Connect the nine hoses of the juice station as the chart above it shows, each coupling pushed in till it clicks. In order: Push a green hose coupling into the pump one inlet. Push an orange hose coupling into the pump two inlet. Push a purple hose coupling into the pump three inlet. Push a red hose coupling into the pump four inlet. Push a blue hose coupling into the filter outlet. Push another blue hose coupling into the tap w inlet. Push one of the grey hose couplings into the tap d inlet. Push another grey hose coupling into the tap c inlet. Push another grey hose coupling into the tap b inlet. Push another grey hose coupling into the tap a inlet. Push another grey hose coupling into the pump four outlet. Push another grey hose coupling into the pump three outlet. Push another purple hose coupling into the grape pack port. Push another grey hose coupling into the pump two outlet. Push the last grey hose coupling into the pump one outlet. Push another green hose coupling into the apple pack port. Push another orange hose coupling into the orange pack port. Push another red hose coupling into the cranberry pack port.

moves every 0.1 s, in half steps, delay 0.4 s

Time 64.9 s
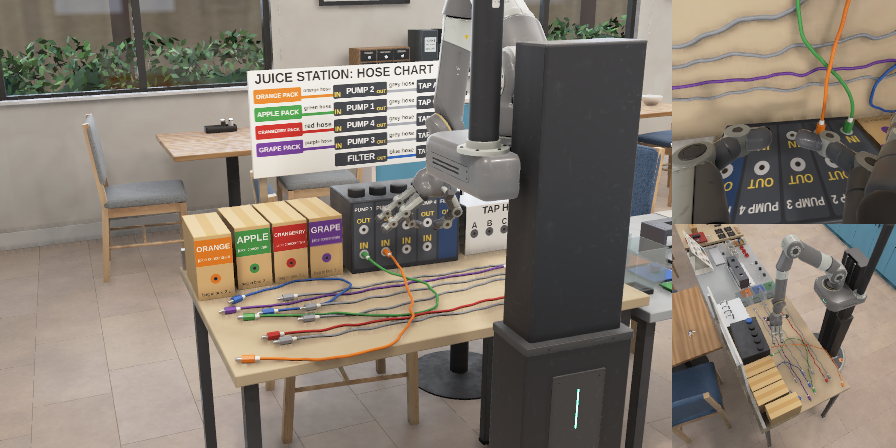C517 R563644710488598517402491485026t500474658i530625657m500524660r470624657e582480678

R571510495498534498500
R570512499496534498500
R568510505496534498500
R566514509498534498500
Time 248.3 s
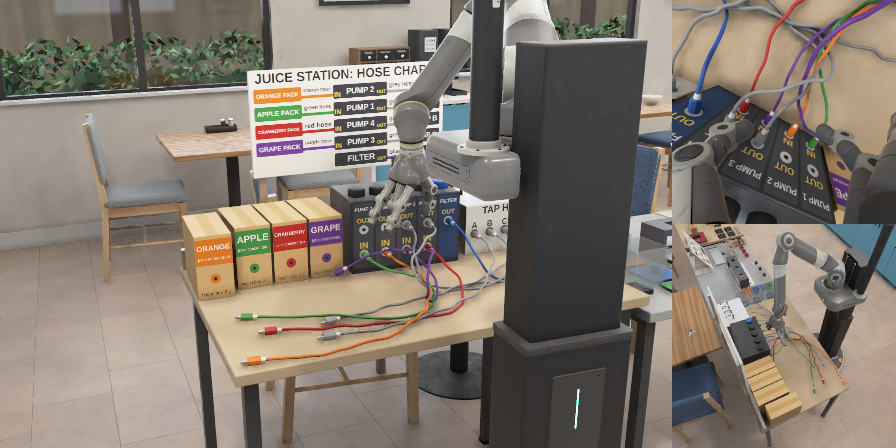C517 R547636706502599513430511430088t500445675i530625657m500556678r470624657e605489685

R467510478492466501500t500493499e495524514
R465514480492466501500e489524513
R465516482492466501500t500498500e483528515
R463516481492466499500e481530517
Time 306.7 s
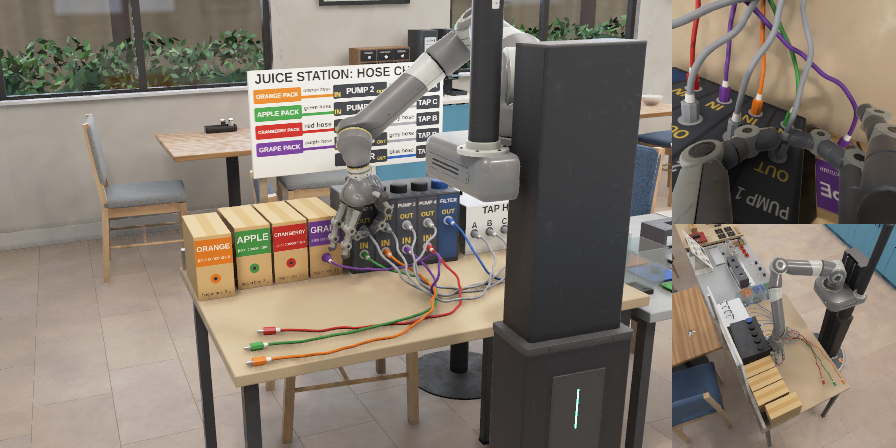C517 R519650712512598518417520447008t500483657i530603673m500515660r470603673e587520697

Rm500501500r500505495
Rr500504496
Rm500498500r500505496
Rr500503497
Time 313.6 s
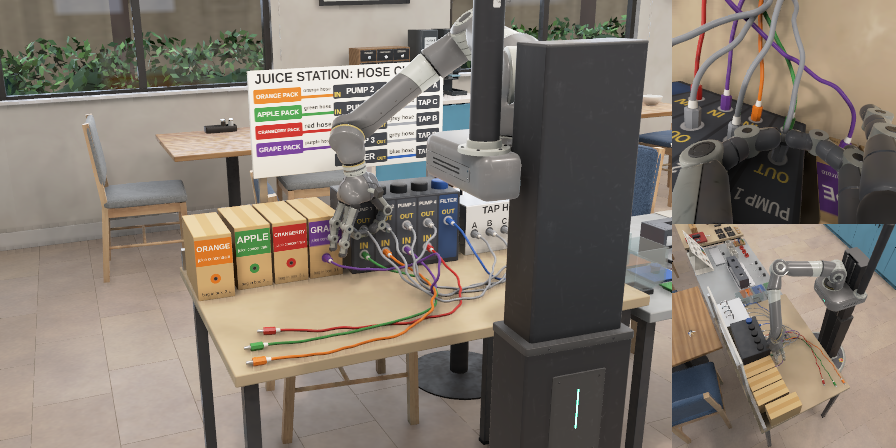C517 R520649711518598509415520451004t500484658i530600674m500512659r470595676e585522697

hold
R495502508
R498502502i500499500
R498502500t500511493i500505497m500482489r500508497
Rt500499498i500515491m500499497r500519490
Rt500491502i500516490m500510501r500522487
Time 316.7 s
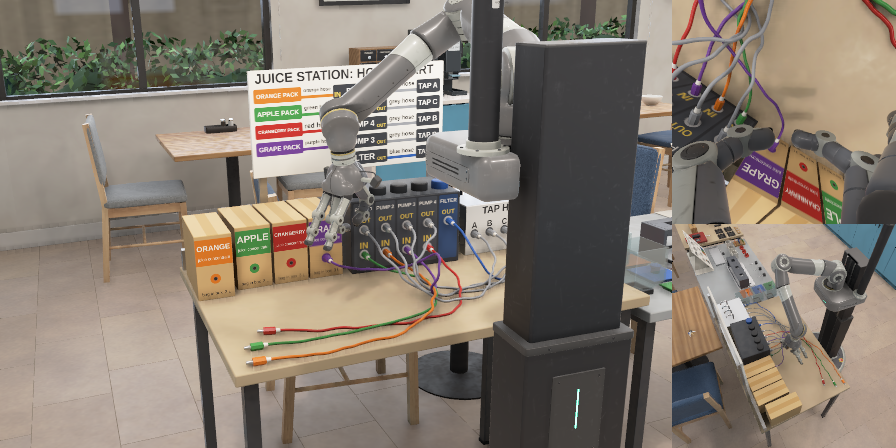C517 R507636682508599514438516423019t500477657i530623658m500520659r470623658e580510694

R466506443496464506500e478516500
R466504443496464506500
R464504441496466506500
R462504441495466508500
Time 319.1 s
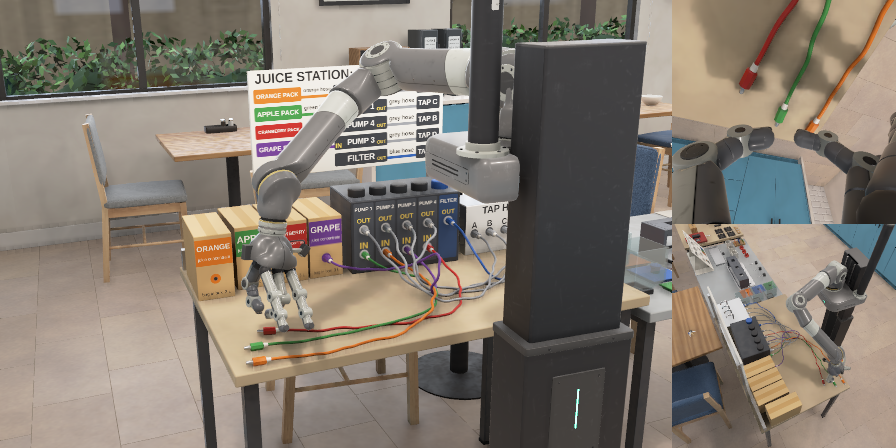C517 R460661606487598484561495421021t500477658i530624657m500522660r470624657e529540675

R502500500
R502502500
R502514502500498500500
R502528504500496500500
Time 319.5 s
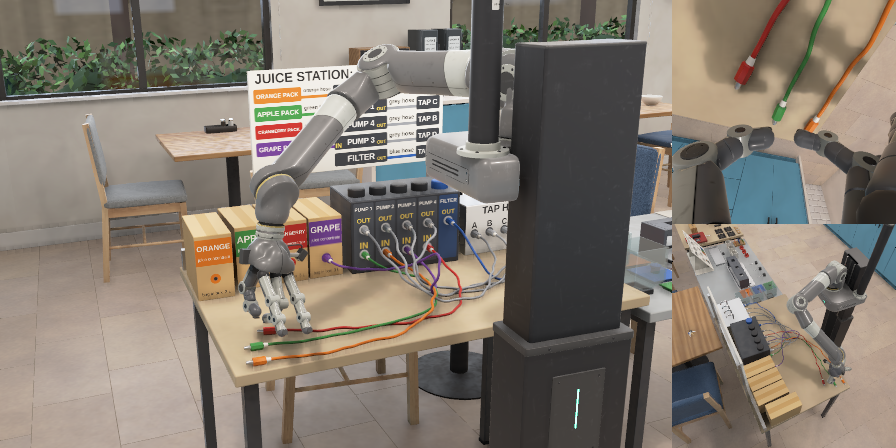C517 R459662605487598483562495422021t500477658i530624657m500522660r470624657e529541674

R504546502500496500500e498534496
R504558502502496500500e498544494
R504558500e497540492
R502546500500498502500e498530494
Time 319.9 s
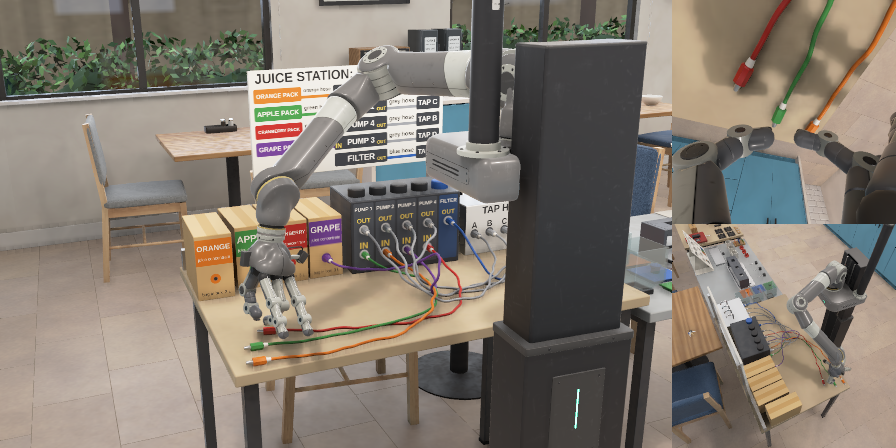C517 R460664606487598483563495422021t500477658i530624657m500522660r470624657e529541674

R500528500
R502516502
hold
hold
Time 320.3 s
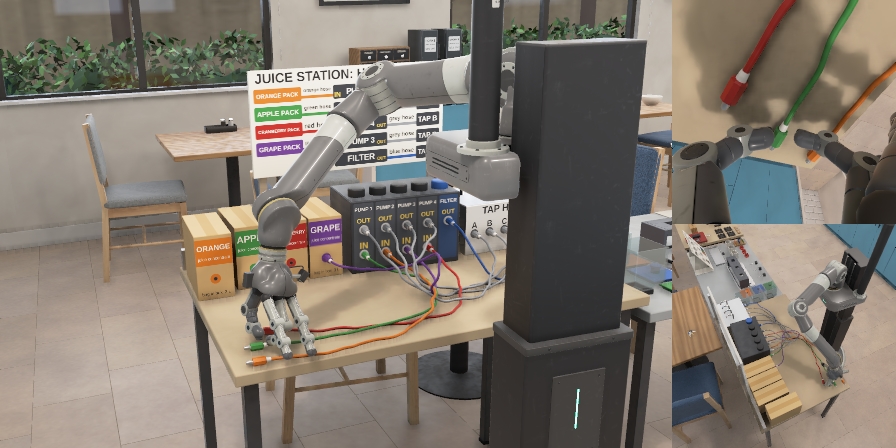C517 R460677606487598483565495424021t500477658i530624657m500522660r470624657e528551672

Rt500499501
hold
Rt500504501m500495500
hold
Rm500495500
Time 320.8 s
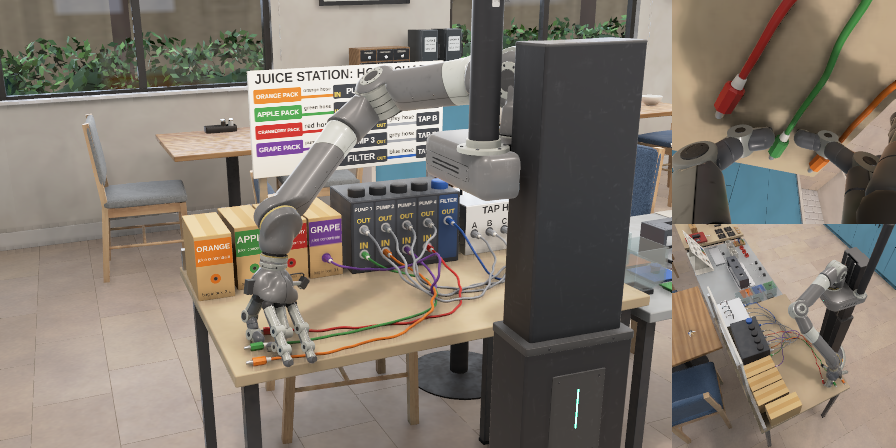C517 R460679606487598483565496424021t500477657i530624657m500522660r470624657e527552672

Rt500503500m500495500
Rt500503500m500495500
Rt500501499i500500501m500496498
R500502498t500508495i500495504m500485491r500494505
Rt500515492i500493506m500475484r500493506
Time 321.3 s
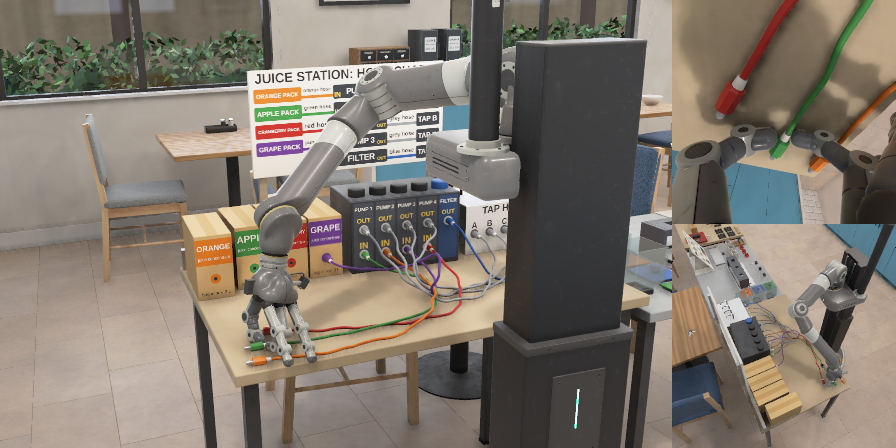C517 R460679606486598483565496424013t500480657i530624657m500517660r470624657e527552672

Rt500515492i500492506r500492506
Rt500511495i500492506m500483490r500492506
Rt500507498i500492506m500489495r500492506
Rt500507497i500492506m500488494r500492505
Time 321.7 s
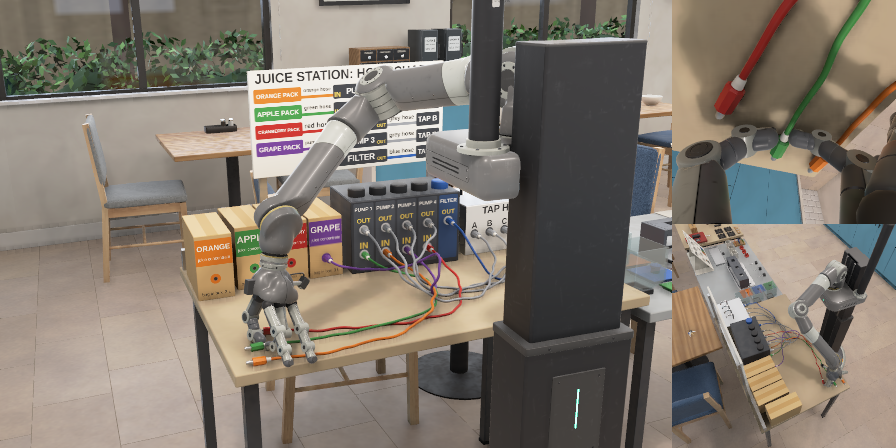C517 R460679606487598483565496424008t500482657i530623658m500514659r470623658e527552672

Rt500510495m500484491r500492505
R498498502t500513493i500492505m500480487r500492505
R498490502t500514492i500492505m500478486r500492505
R498478504t500516491i500492505m500475484r500492504
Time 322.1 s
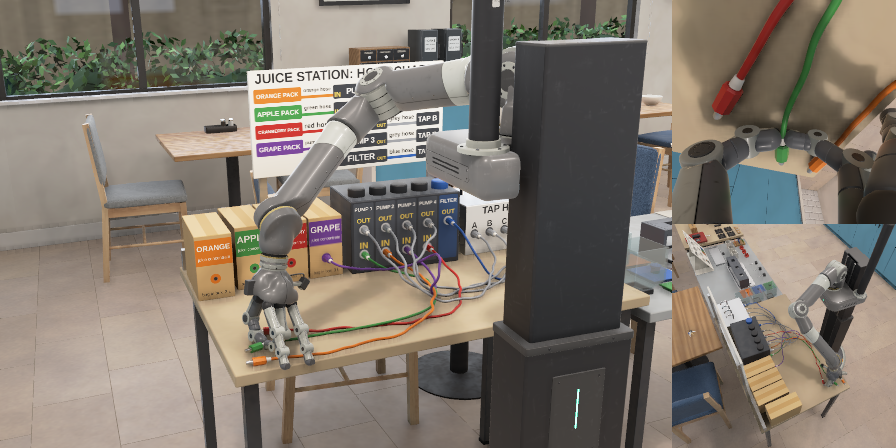C517 R460679606487598483565495424002t500485656i530617663m500510658r470613666e527553672

R499466508500502500500i500492505r500493503
R501454512500506500500t500514492i500492505m500477485r500494503
R499444518498512500500t500512494i500492505m500481489r500493503e517466519
R498440526498520498500t500508496i500492504m500486493r500493503e526466526
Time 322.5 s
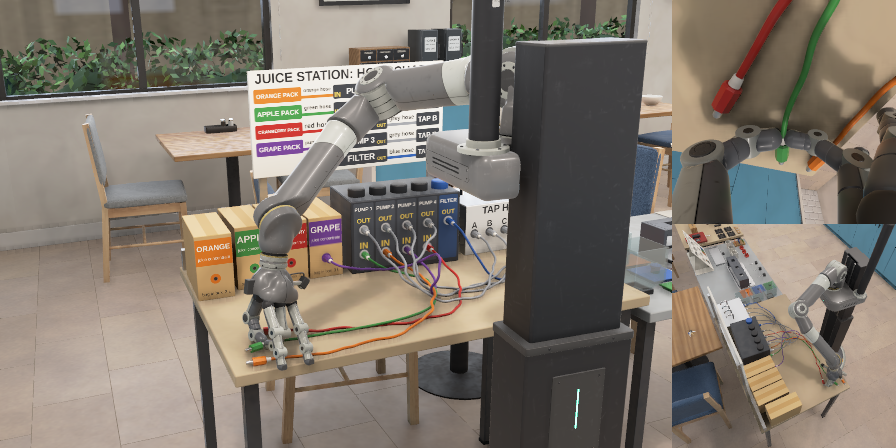C517 R460678606487598483565495424001t500486656i530613665m500510658r470603672e527552672

R499442538496526498500i500491504r500497501
R497446544496530498500t500511494i500492504m500483490r500501500
R499450548496532498500t500512493i500496502m500480488
R497456550496534498500t500514492m500478486r500502499
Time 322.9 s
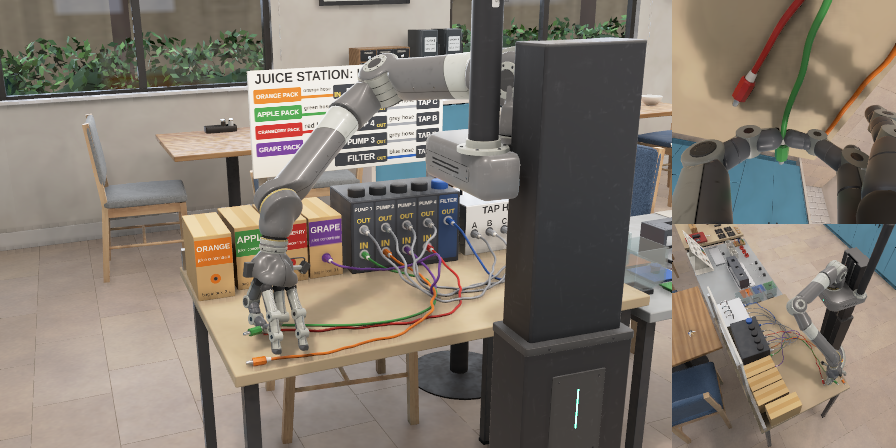C517 R460667609486598483559495419001t500486657i530602673m500510659r470593677e531543677

R497466550494536500500t500516491m500476484r500501499e540490527
R499478546494536500500t500517489m500474481e538500525
R499484544496536500500e531498518
R497490544496536500500r500501500e527500516
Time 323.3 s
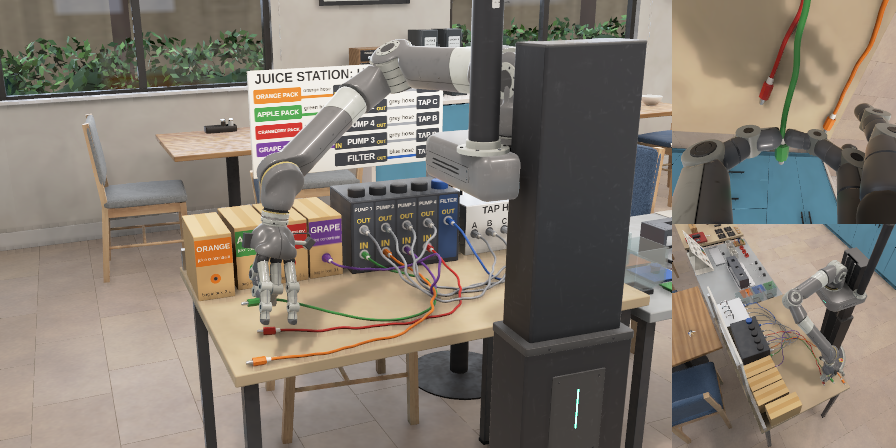C517 R460655619483597484538492408001t500486658i530594676m500510660r470593677e539536682

R497492544496536500500e529506516
R499494544496536502500e531504516
R501496542496536502500
R499492542496536502500
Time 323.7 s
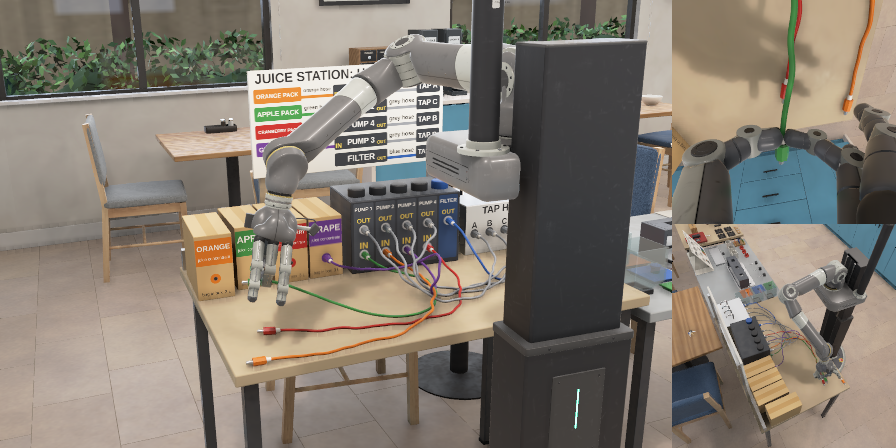C517 R459650628479597485515488402000t500486657i530594677m500510660r470594676e545536686

R499494540496534502500
R499498542496534502500
R499502546496536502500e525516512
R499510550496536504500
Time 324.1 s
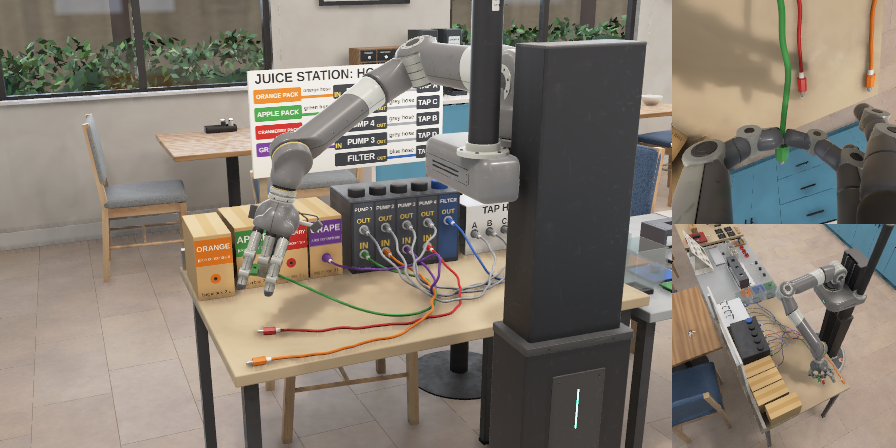C517 R459649638475596488487485402000t500486657i530594677m500510660r470595676e552536690

R498520558498536504500
R500534564498534504500
R499546570498532504500e522544506
R499554574498530504500e520552503
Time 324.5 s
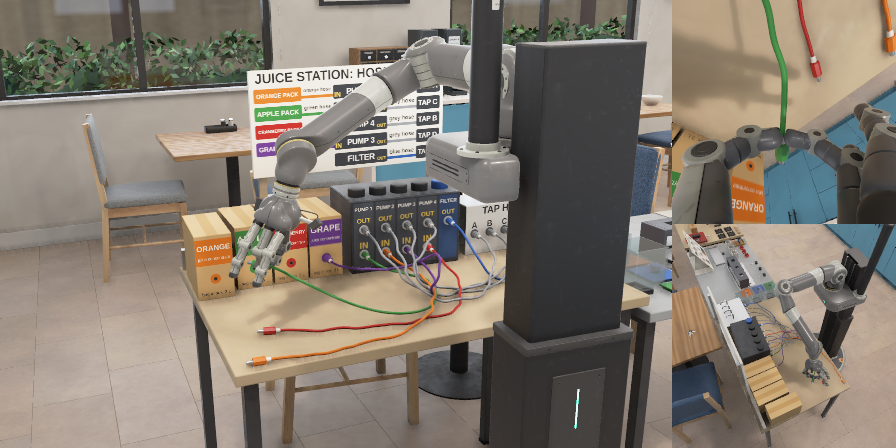C517 R458648649471595493458480411000t500486657i530594676m500510660r470595676e559539693

R497552572498526504500e516546501
R493546566500520502500e510536499
R490536555500514502500
R489528543
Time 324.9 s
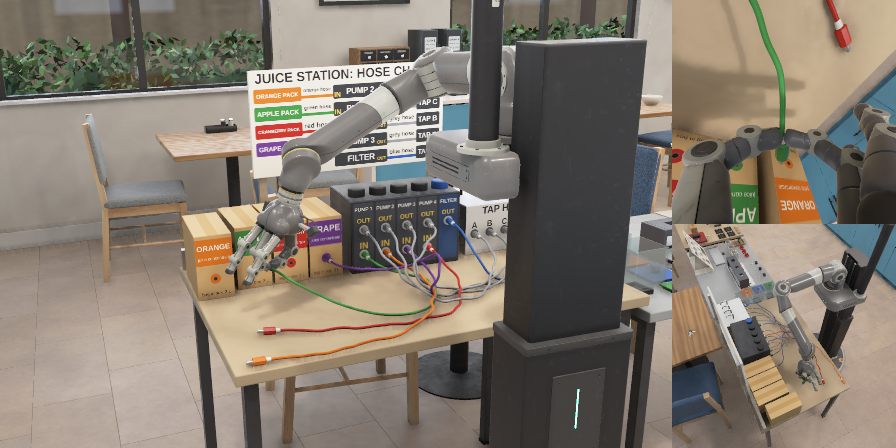C517 R458657664467595499437477426000t500486657i530594676m500510660r470595676e564548694

R490520533
R490514521t500514492i500499500m500478486r500498500
R493508512t500511494i500496502m500482490r500495502
R498504506502502500500t500508496m500487493r500496501
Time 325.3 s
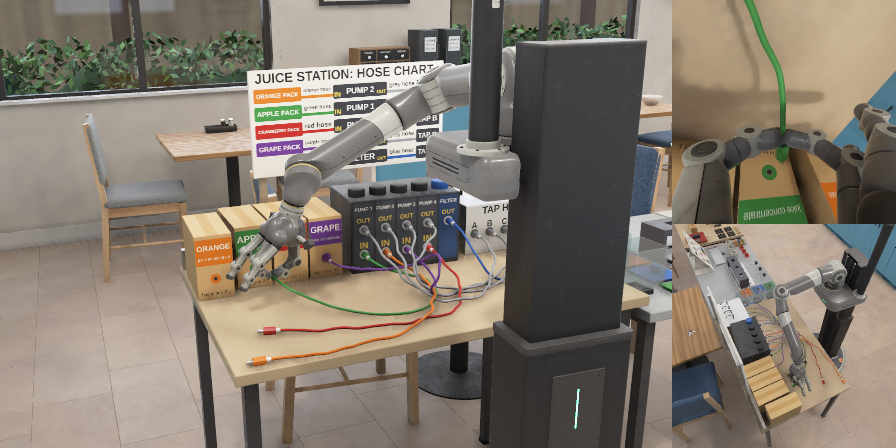C517 R456666677466594502428476435000t500486657i530594676m500510660r470595676e565554694

Ri500499500r500499500
Ri500502499m500486492r500502499
hold
hold
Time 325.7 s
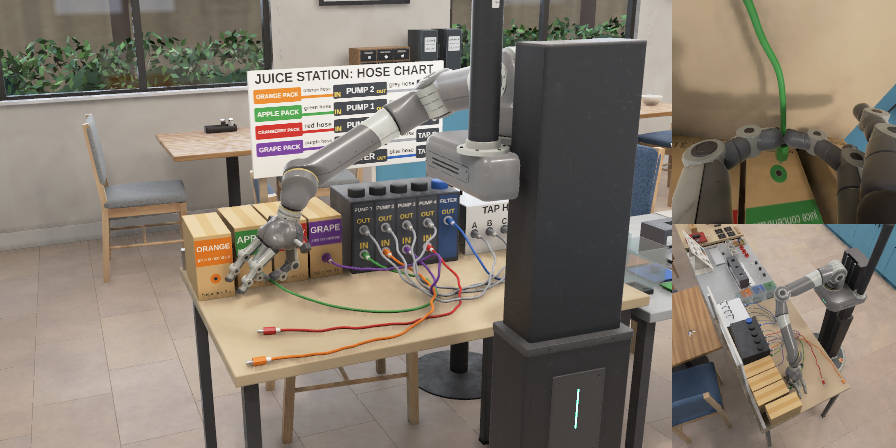C517 R454669682466594502428475435001t500486658i530592677m500510660r470591677e563556693

R502498494i500502499r500502499
R505498486
R506500476498496500500
R506500470498490498500e502500500
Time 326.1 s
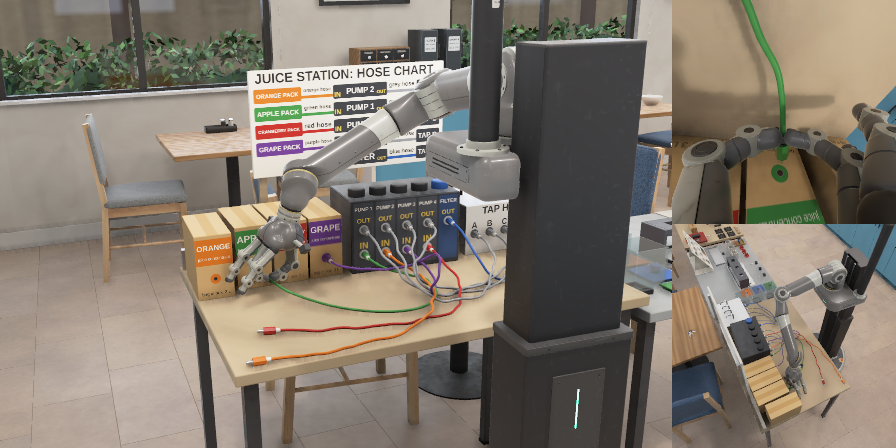C517 R454670682466594503427476436001t500486658i530593677m500510660r470592677e563556693

R502498472498482496500e492500497
R498496474498476494500t500510494m500485491r500501500
R494496476498472494500t500511493m500482489
R492498473498468494500t500513492m500480487
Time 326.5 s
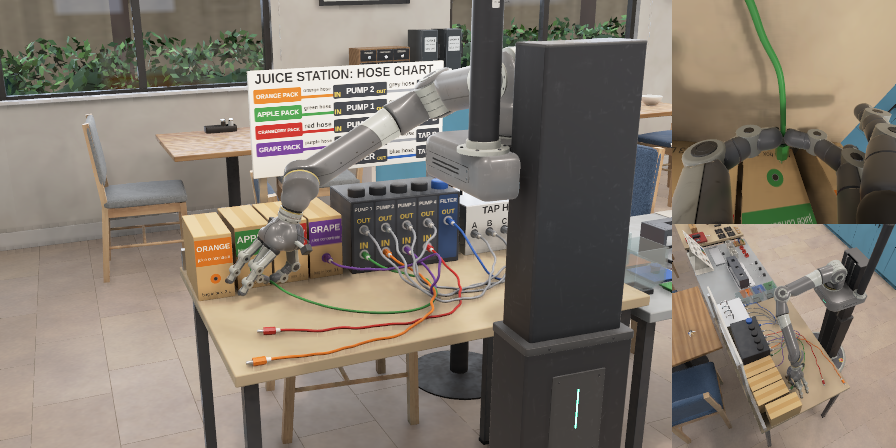C517 R455669678466594501429476433001t500486658i530594676m500510660r470594676e563556693

R492506471498468494500t500515491m500477485
R494514468499468492500t500516490m500475483
R498522466499470492500t500517488m500473480e469514484
R500524466500474494500e479516486
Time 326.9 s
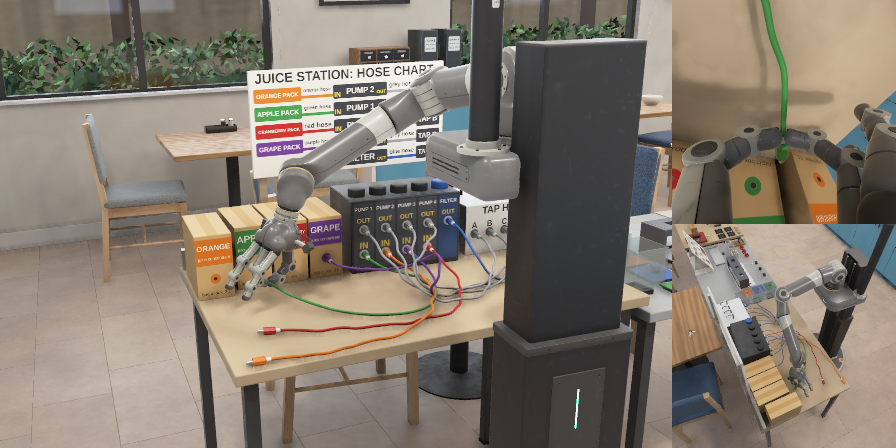C517 R454669672471596494444478420001t500486658i530594676m500510660r470595676e559554691

R500524474500480496500t500516490i500501500m500475483
R501520484500488498500t500514491i500502499m500478485r500502499
R501516492500494498500t500512493i500504499m500481488r500503499
R500510498t500510494i500503499m500483490r500504498
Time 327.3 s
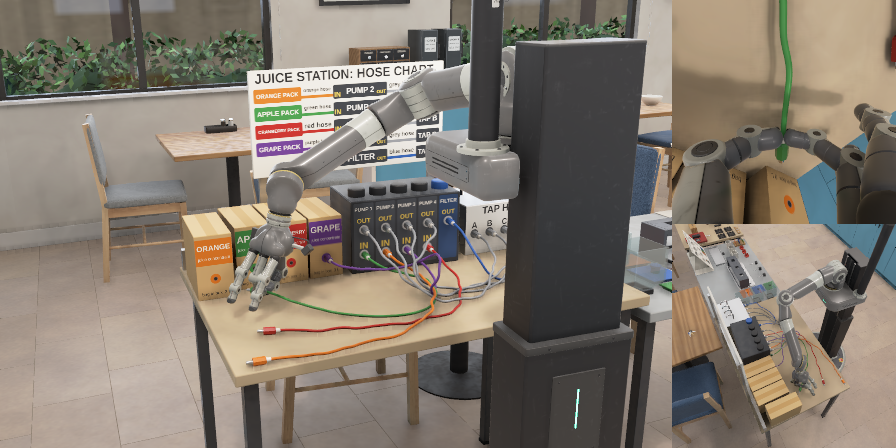C517 R454673665478597488461480410000t500486658i530594676m500510660r470595676e554555689

R500504500t500506496i500509496m500490493r500509496
Rt500496499i500516490m500502497r500518489
Rt500490501i500521486m500511499r500523485
Rt500490500i500519486m500512500r500516489
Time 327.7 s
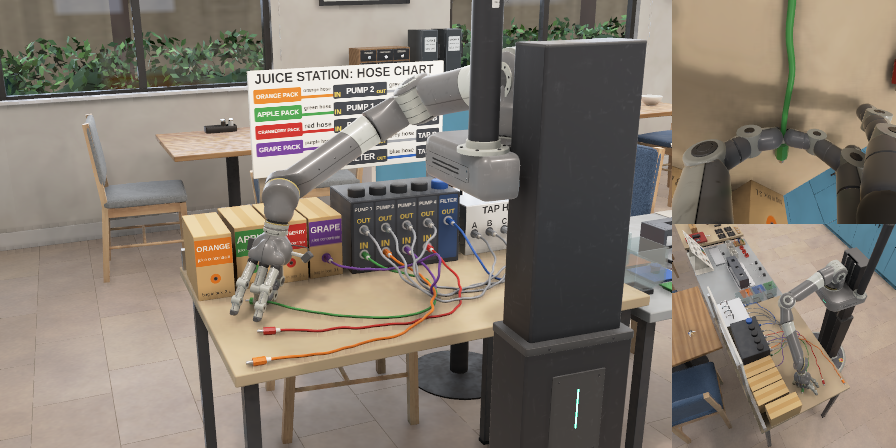C517 R454677662481597486468481407001t500486658i530598675m500510660r470598675e550558687

Rt500492500r500510491
Rr500504496
Rt500499499i500502498m500501500
hold
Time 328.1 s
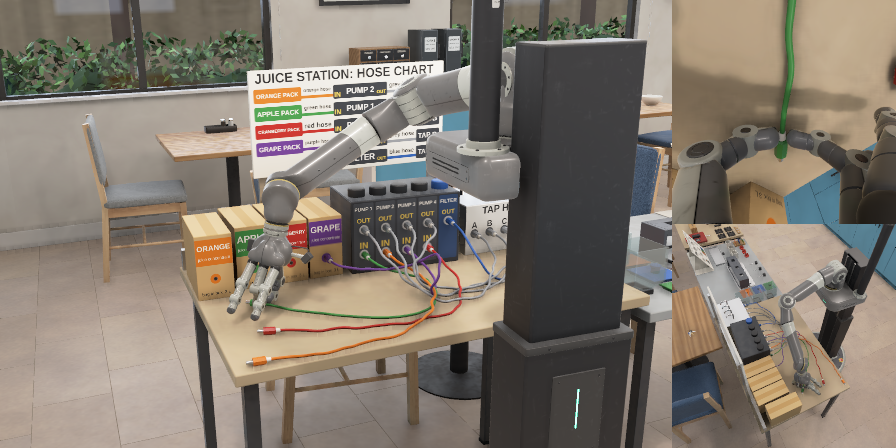C517 R454677662481597486468481407012t500480658i530616664m500516659r470618663e550558687

hold
Rt500500501
hold
hold
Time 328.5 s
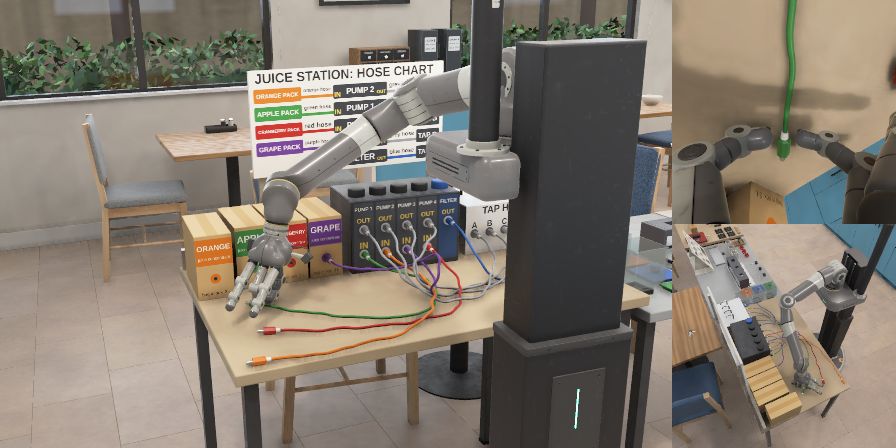C517 R454677662481597486468481407024t500475657i530624657m500523660r470624657e550558687

R498500500504490500500
R496500500510478501500
R494502500512472501500
R494502498512470501500
R494500502514470501500e481492491
R496502502514470501500
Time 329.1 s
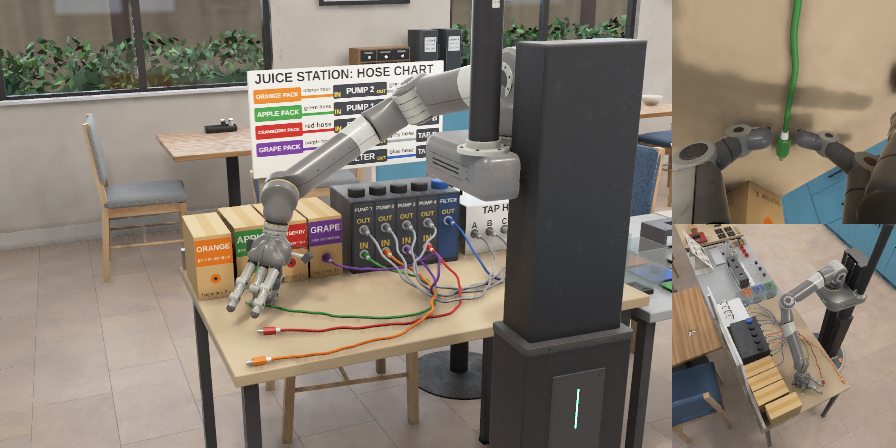C517 R453677662482598488476484404024t500475658i530625657m500523660r470624657e548557686

R498508500508480503500
R500512500504492502500
R502510500502498500500
hold
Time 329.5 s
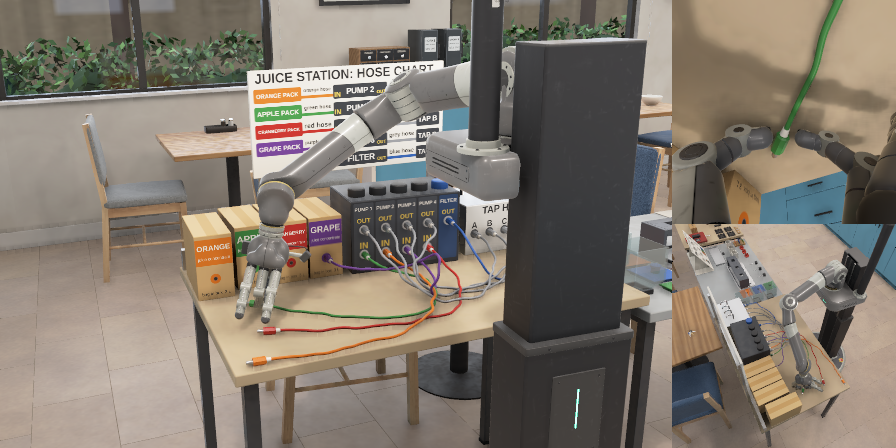C517 R452677662483598493496492400024t500475658i530625657m500523660r470624657e545555684

hold
hold
Rt500503501m500496500
Rm500495500
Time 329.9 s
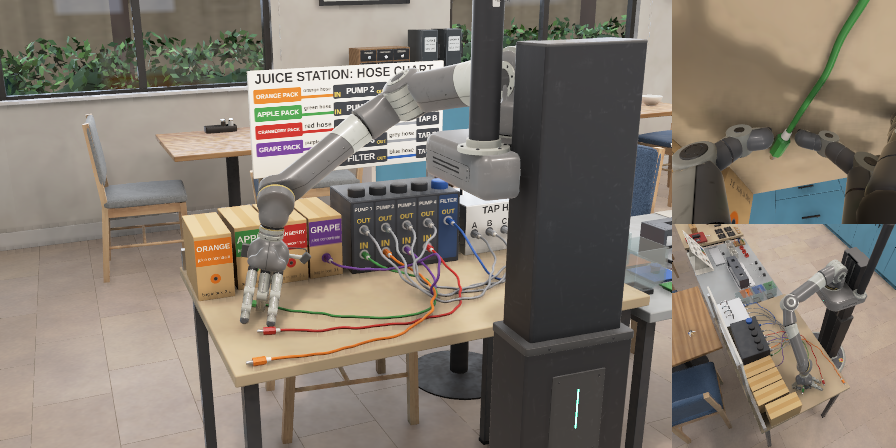C517 R452679662482598495504496400023t500476657i530625657m500523660r470624657e544555684

Rt500503501
Rt500503501m500495500
Rm500495500
Rt500503501m500495500
Rt500501499i500499501m500496498
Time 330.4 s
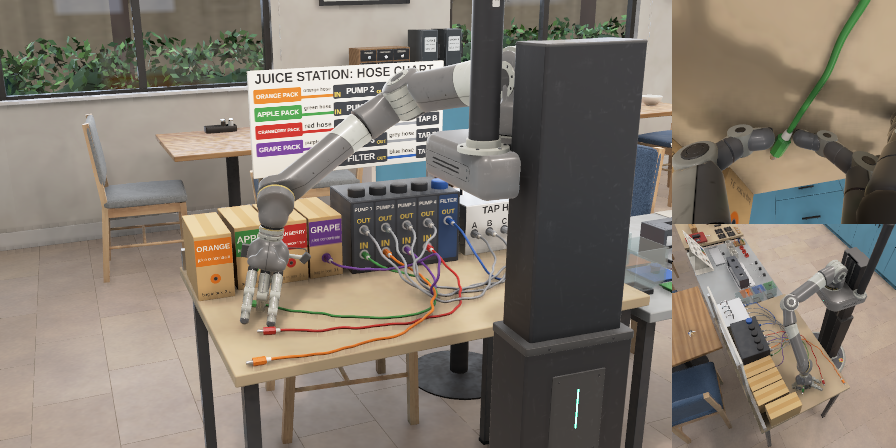C517 R452679663483598496503496400017t500478657i530625657m500519660r470624657e543555684

Rt500507496i500494505m500486492r500495504
Rt500513492i500493506m500478485r500493506
Rt500516492i500492506m500474483r500492506
Ri500492506m500475484r500492506
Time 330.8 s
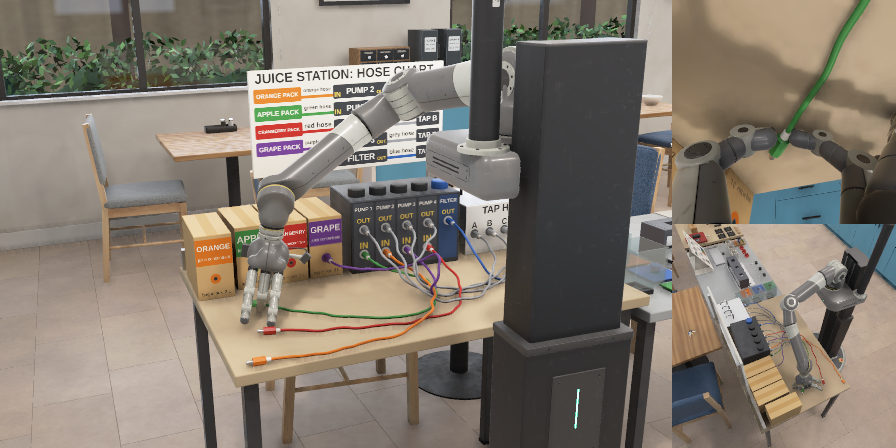C517 R452679663483598496503496400012t500480657i530625657m500516660r470624657e543555684

Rr500492506
Rt500516492i500492506r500492505
Rm500475484r500492505
R500502502r500492505
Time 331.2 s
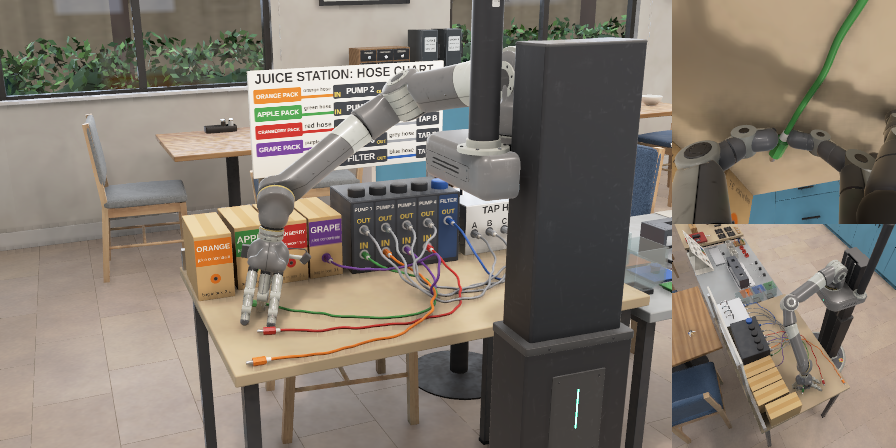C517 R452679662483598495503496400008t500482656i530620661m500513658r470617663e544555684

R500498502i500492506m500474484r500492505
R500490500r500492504
R502480502502504502500t500516491i500492506r500491504
R502474502502508502500t500515492i500492505m500475484r500493503
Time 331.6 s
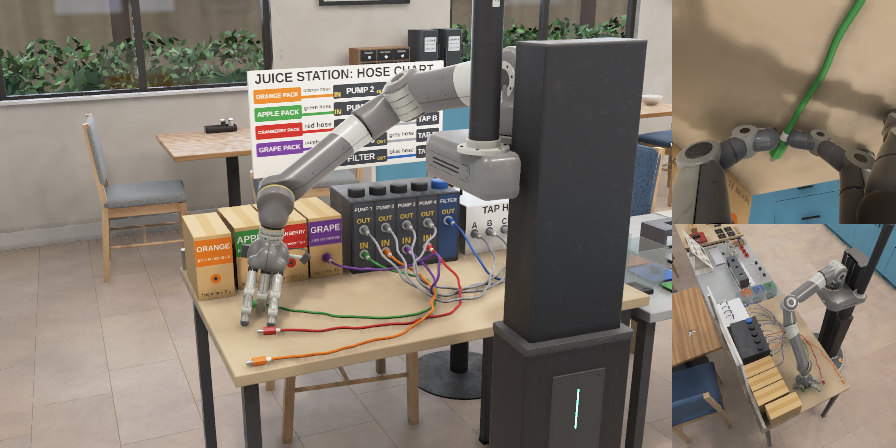C517 R452679662483598494503495400008t500482656i530619662m500513659r470607670e544555684

R502472506502516502500t500512494i500492505m500479488r500494503
R501474510502522502500t500509496i500492505m500484492r500493503e509486509
R503480512502528502500t500508497i500492505m500485493r500497502e513490509
R503484514502532502500t500510495i500491504m500482490r500501500
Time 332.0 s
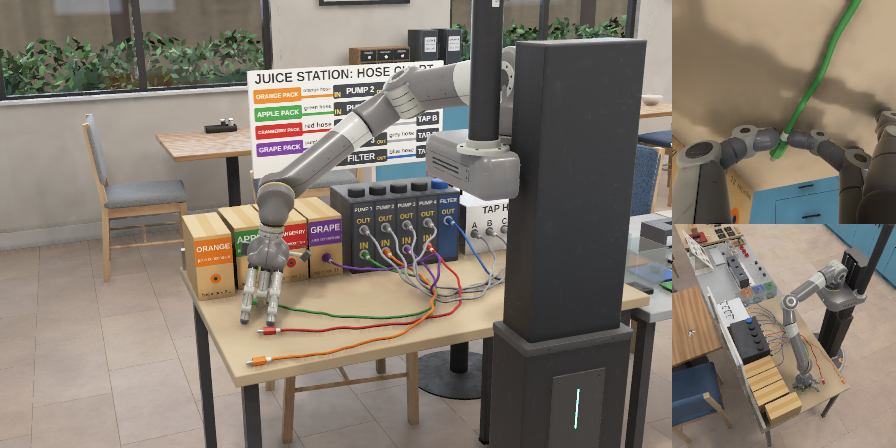C517 R453676662482598495501495400007t500482657i530611668m500513659r470597675e545552685

R503486514502534502500t500512494i500495503m500480488
R505490512502534504500t500514493i500496502m500477486r500502499
R503492514504532504500t500516491i500497501m500475483
R503492518504532502500t500517490i500499500m500473481e504498502
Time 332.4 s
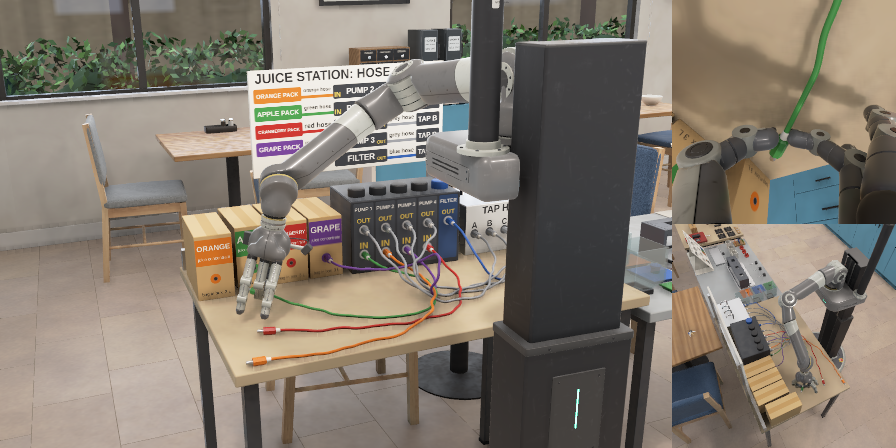C517 R453671664480598499486497401008t500482657i530602673m500514660r470591678e546550686

R500494524504530500500i500499500
R498500530504528500500
R493502538502526502500
R491504539502524502500
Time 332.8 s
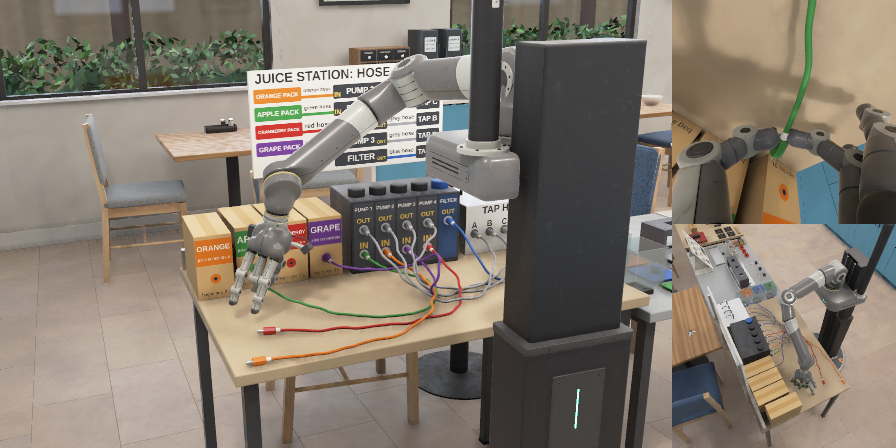C517 R454669668478597508458498409007t500482657i530595676m500513660r470594677e548547687

R491504539504522500500t500516491m500474483
R494506532504518500500t500513493i500499501m500478487r500499500e496512496
R496504522502512502500t500510495i500497501m500482490r500498501
R499502514500508502500t500508497m500486493
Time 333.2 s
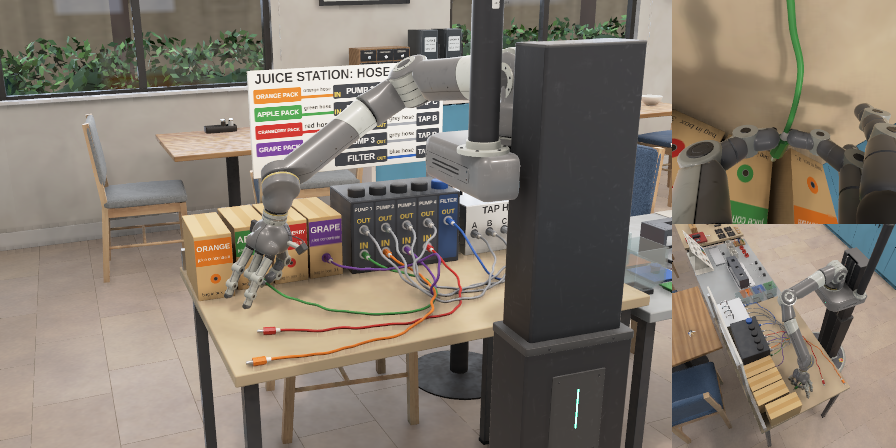C517 R453668676480597514440499420007t500483657i530594676m500513660r470594677e547548687

R499500508t500508496i500499500r500500501
Ri500502499r500501499
hold
hold
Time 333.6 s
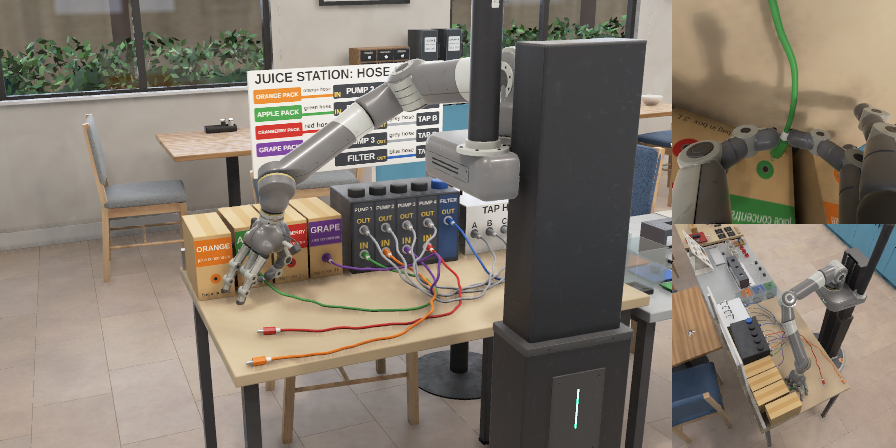C517 R452670682481597518430500428008t500482657i530592677m500514660r470593677e547550686

R498494504498500498500
R495490508496500496500
R495486510496502496500t500509495i500501500m500484491r500501500
R497488510496502496500t500511494m500481489
